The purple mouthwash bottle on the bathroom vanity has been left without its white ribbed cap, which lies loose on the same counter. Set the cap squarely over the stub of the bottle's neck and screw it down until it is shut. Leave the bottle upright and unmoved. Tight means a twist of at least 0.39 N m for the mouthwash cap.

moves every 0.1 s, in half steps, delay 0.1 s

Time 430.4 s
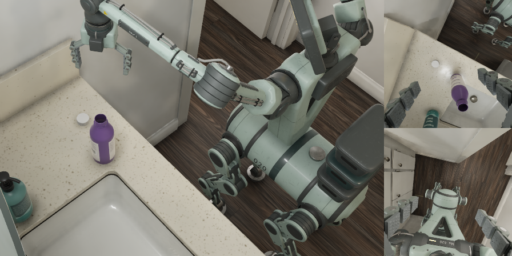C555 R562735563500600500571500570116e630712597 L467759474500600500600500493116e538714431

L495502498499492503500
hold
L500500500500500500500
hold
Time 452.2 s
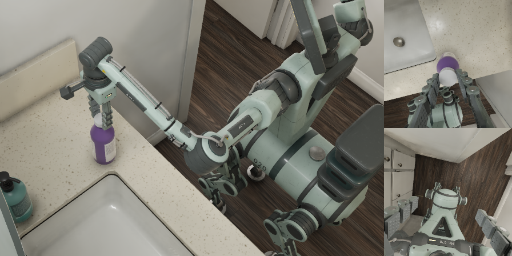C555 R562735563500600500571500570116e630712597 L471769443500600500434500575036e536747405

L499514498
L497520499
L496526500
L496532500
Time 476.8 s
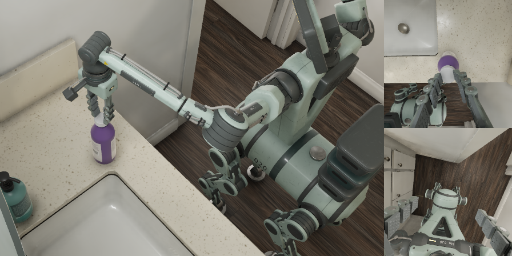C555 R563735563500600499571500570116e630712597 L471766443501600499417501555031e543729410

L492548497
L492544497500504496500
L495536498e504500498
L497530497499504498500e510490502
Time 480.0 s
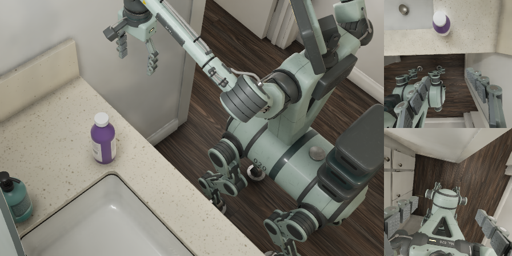C555 R562735563500600500571500570116e630712597 L492743471500600500418500557080e553712420

hold
hold
hold
hold
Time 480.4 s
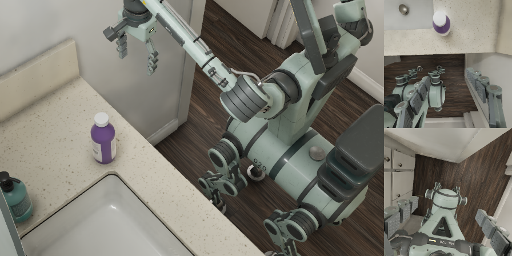C555 R562735563500600500571500570116e630712597 L492743471500600500418500557080e553712420

hold
hold
hold
hold
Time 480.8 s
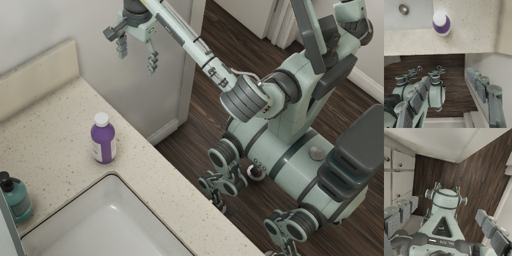C555 R562735563500600500571500570116e630712597 L492743471500600500418500557080e553712420

done
